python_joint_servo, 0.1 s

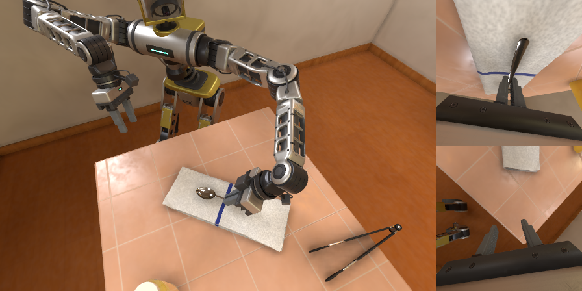R joints 124 9 -100 88 -67 71 -27, 437 77 141, 24 24 -94, 93 22 30, 50. L joints -65 118 51 54 147 -82 -108, 508 435 39, 17 -58 -79, 98 4 19, 7. Torso joints 334. Camera 728 503 628, -53 -23 -81, -38 92 -2
right.servo_j([2.156, 0.156, -1.739, 1.537, -1.175, 1.233, -0.479])
right.gripper.move(0.050)
left.servo_j([-1.136, 2.063, 0.897, 0.950, 2.562, -1.440, -1.892])
left.gripper.move(0.007)
torso.move(0.334)

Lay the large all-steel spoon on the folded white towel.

left.servo_j([-1.141, 2.063, 0.897, 0.951, 2.563, -1.436, -1.895])
left.gripper.move(0.000)
